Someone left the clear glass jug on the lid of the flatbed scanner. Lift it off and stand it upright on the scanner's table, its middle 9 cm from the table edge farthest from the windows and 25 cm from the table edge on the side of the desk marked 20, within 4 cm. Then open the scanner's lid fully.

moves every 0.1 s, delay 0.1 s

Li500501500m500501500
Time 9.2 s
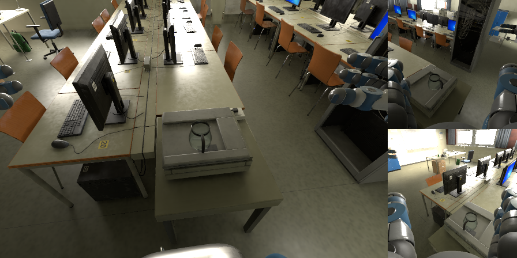C546 R565540316423507564564507576115t500428616i515570617m485570617e559523223 L419542312579507561561480424115t500572616i515429617m485429617e425524220

R498504504499500499500 L501507503499500498500t500499500
R494512510497501498500 L502517507498500494500
R490521518494502496500 L502529513497500490500t500498500
R488529524492503495500 L502540518495501487500t500496502i500503501m500503501
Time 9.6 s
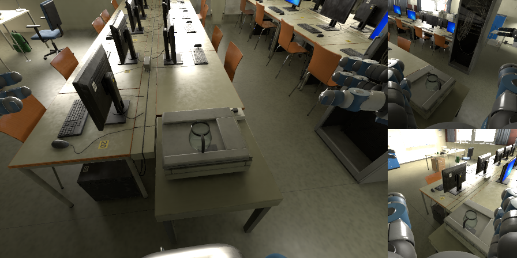C546 R563545321424513564565508575115t500428616i515570617m485570617e559523225 L420549315579502561559473424115t500571616i515431617m485431617e423524225

R486533527492503494500 L502545521494501485500t500498500i500503500m500503500
R484534527492503493500 L502545522493501485500t500497501i500503501m500503501
R483534527492503493500 L503545522493501486500t500492502i500506502m500506502
R483534528492503494500 L503546522493501487500t500497499i500503499m500503499
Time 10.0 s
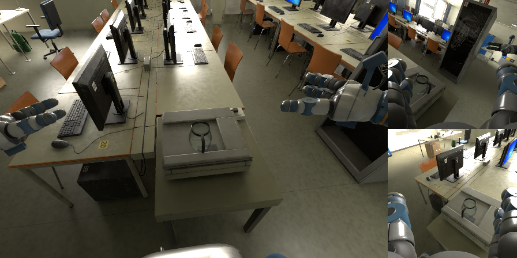C546 R557558331428526565569511572115t500428616i515570617m485570617e561522229 L421566323579492560551455427112t500568617i515433618m485433618e418525240

R483534529492503494500 L504547521493502487500t500498499i500503499m500503499
R484534528492504493500 L505547520493502488500t500499498
R484533527493504493500 L506546520492502489500t500497499i500503499m500503499
R482533526493504493500 L507546521492502489500t500497500i500502500m500502500
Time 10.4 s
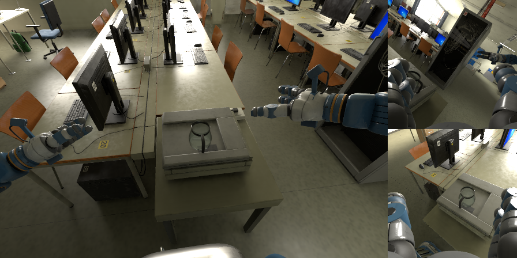C546 R550574343435540564573512567115t500428616i515570617m485570617e565521239 L423587333579483559539439431104t500564616i515437618m485437618e412533263

R481534526493504493500 L508546521492502490500t500491502i500508502m500508502
R481535526493503494500 L508546521491502491500t500497500i500504500m500504500e486536533
R482535525494503494500 L507545522491502491500t500497500i500504500m500504500
R482534523494504493500 L506544523491502492500t500499499i500502499m500502499
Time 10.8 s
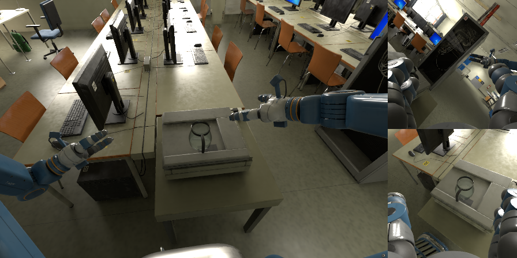C546 R541591357443554562578511562115t500428616i515570617m485570617e569523256 L426610343578478559524424440092t500558617i515443618m485443618e405553284

R482533523494504493500 L506545523491502493500t500498499i500503499m500503499e490540524
R483532524495504494500 L505546521490502493500t500496500i500502500m500503500e488542519
R483532525495504494500 L505546520490501493500t500490500i500508500m500508500
R484533524495504494500 L507546521490501494500t500497500i500503500m500503500
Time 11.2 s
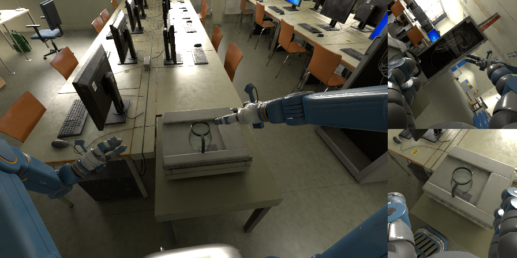C546 R534604366451563560582509557115t500428616i515570617m485570617e571526268 L428628352577477559514415450087t500556616i515446618m485446618e402567292

R484534524495504494500 L509546522490501495500t500498500
R483535525495504494500 L510546522489501496500t500493500i500507500m500507500
R482535526496504493500 L508546522489501496500t500500499i500500499m500500499
R482536525496504493500 L506545522489500496500t500495500i500504500m500504500
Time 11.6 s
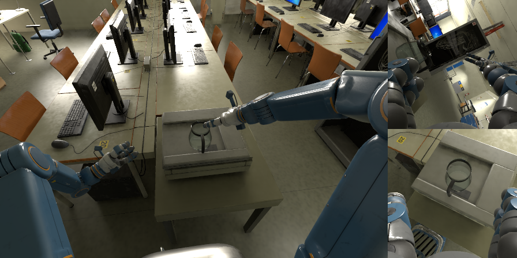C546 R525622379462573557586505551115t500428616i515570617m485570617e564533290 L433651363577481561505406465075t500549616i515452618m485452618e403590302

R483535525496504494500 L506545521489500497500t500499500e512540511
R485533526496505494500 L507545521488500498500t500496500i500503500m500503500
R485533526496505494500 L507546520488500498500t500492499i500507500m500507500
R482533525497504494500 L506546519488499498500t500499500i500501500m500501500
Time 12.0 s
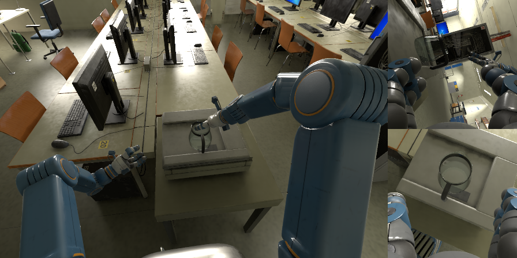C546 R518637390473580554589500545115t500428616i515570617m485570617e546541305 L436672373577489563500402482069t500546616i515454617m485454617e408609306

R483530522497504495500 L506542516489498499500t500495500i500505500m500505500
R486526519497504496500 L506536513490499500500t500500501i500501500m500501500
R490520515498503497500 L505527510492499501500t500498500
R492514511499502497500 L505519507494499501500t500501500i500501500m500501500
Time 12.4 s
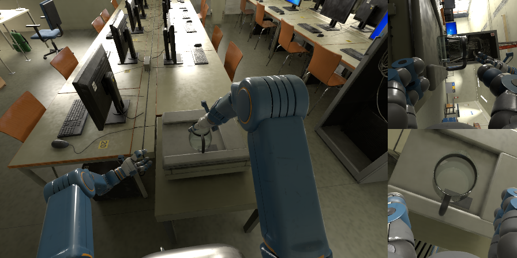C546 R512649399481584551591496541115t500428616i515570617m485570617e529552314 L438688379576497565499400497064t500543616i515457617m485457617e413623305

R496508506500502498500 L504510504496499500500
hold
R500499500
L500499499
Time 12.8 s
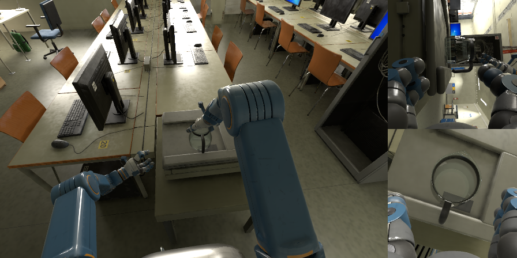C546 R511651401483584551592494539115t500428616i515570617m485570617e525555315 L439691380576500565499400500064t500544616i515457617m485457617e414626306

hold
hold
hold
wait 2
R498509504
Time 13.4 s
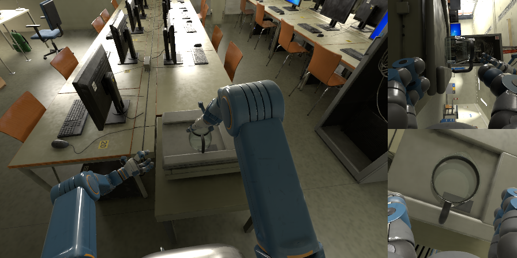C546 R510651401483584552592494539115t500428616i515570617m485570617e525555315 L439691380576500566499400500064t500544616i515457617m485457617e414625306

R496518510
R495524513
R494526515
R494525515
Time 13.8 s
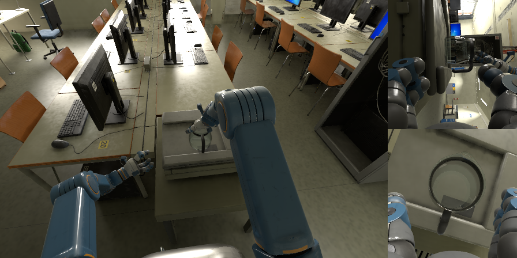C546 R509658405483584551592494539115t500428616i515570617m485570617e524561319 L439691380576500566499400500064t500544616i515457617m485457617e414625306

R495522514
R496516510
R497510507
R498504503
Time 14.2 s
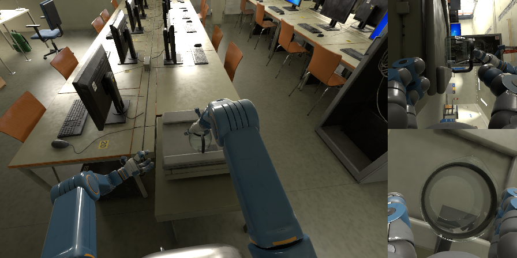C546 R507668411483584551592494539115t500428616i515570617m485571617e521574324 L439691380576500566499400500064t500544616i515457617m485457617e414625306

hold
hold
Rt500501500
R500500500t500508500
Rt500512500
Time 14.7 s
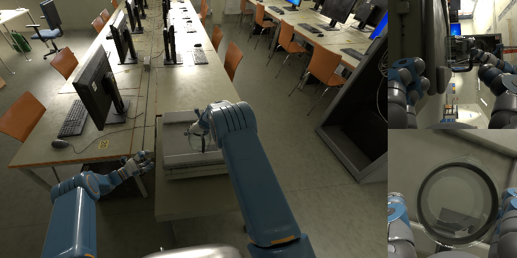C546 R506669412483584552592494539115t500430616i515571617m485571617e521575324 L439691380576500566499400500064t500544616i515457617m485457617e414625306

Rt500511500
Rt500510499
Rt500510499
Rt500504500i500499500m500499500
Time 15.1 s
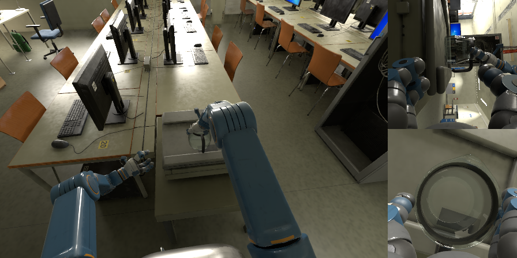C546 R506669412483584552592494539105t500443616i515571617m485571617e521575324 L439691380576500566499400500064t500544616i515457617m485457617e414625306

Rt500502501i500495502m500494502
Rt500507502i500489504m500488504
Rt500516501i500482505m500482505
Rt500517500i500483505m500483505
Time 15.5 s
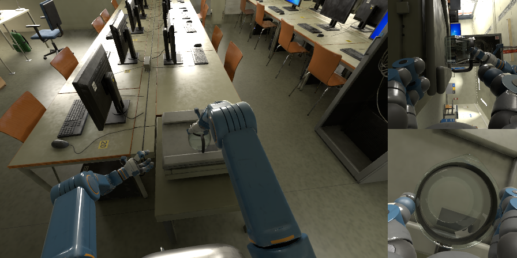C546 R506669412483584552592494539097t500447617i516567619m485566619e521575324 L439691380576500566499400500064t500544616i515457617m485457617e414625306

Rt500518498i499482502m500485502
R499499499
R499491498
R500481497t500519498i499487502m501489501
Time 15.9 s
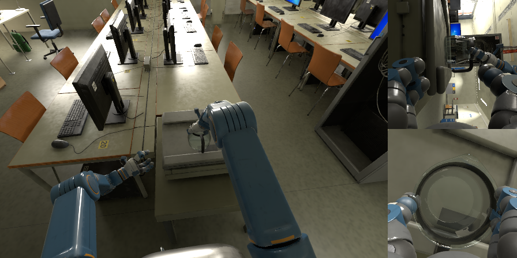C546 R506668411483584551592495539091t500448617i515561619m484560620e521574323 L439691380576500566499400500064t500544616i515457617m485457617e414625305

R500473497
R500472495 L500499498
R500481496
R500493498
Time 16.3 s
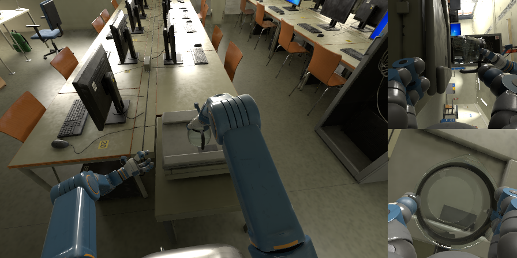C546 R506658410483584552592495539091t500448617i515562619m484561619e520566320 L439691380576500565499400500064t500544616i515457617m485457617e414625306

hold
hold
hold
hold
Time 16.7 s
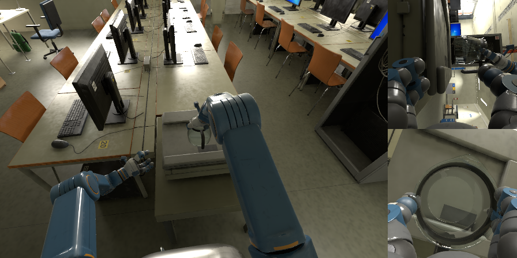C546 R506658410483584552592494539091t500448617i515562619m484561619e520566320 L439691380576500566499400500064t500544616i515457617m485457617e414625305

hold
R500497499
hold
hold
hold
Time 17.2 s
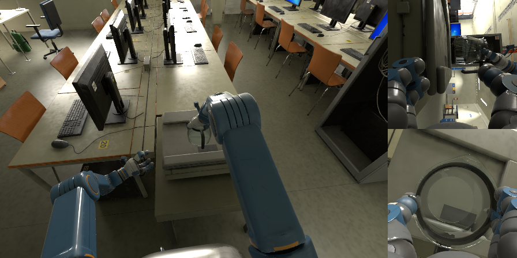C546 R506658410483584552592494539091t500448617i516562619m484561619e520566320 L439691380576500566499400500064t500544616i515457617m485457617e414625305

R502499489m503489502
R502500477
R503500464499500500500 L500499499
R503499455
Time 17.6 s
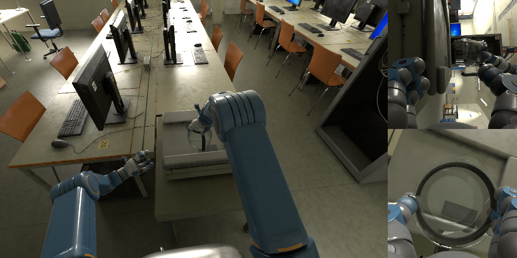C546 R506658404483584552592494539091t500448617i516562619m484561619e524559317 L439691380576500565499400500064t500544616i515457617m485457617e414625305

R501499451
R499498451499500499500
R499497450
R500496450498499500500
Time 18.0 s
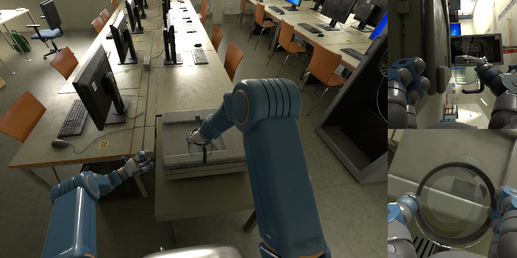C546 R507658386484584551592494539090t500448617i516562619m484561619e531551313 L439691380576500565499400500064t500544616i515457617m485457617e414625305

R502497450i497487503
R502500451
R502511456499500500500
R501524464
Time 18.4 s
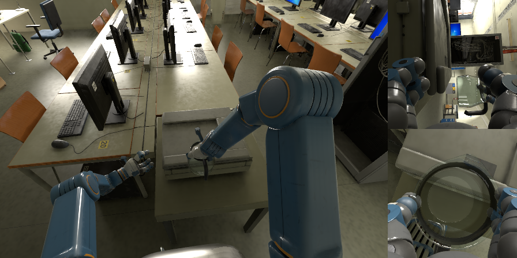C546 R507658362484585550592494539091t500448617i516562619m484561619e543544309 L439691380576500565499400500064t500544616i515457617m485457617e414625306

R499537478
R498546491499500500500
R499550497
R500549499
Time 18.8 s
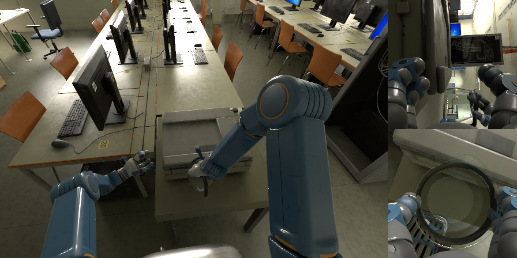C546 R507673354484585549592495539091t500448617i516562619m484561619e544555317 L439691380576500566499400500064t500544616i515457617m485457617e414625306

R501547499
R502544499m504489502
R503539499
R503534500
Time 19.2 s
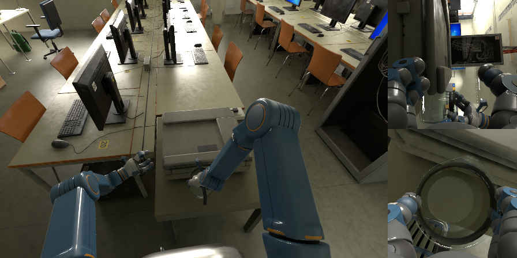C546 R507697354484586549592495539091t500448617i516562619m484561619e545580328 L439691380576500566499400500064t500544616i515457617m485457617e414625306

R502527500
R500520501
R499513501
R499507500
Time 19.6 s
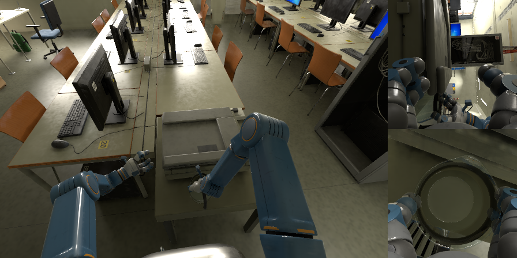C546 R508708354484586549592495539091t500448617i516562619m484561619e545591330 L439691380576500566499400500064t500544616i515457617m485457617e414625306

R500502499
hold
hold
R500502499t500509500i498493502m502495501
R499501499t500501500i500499500m499500500
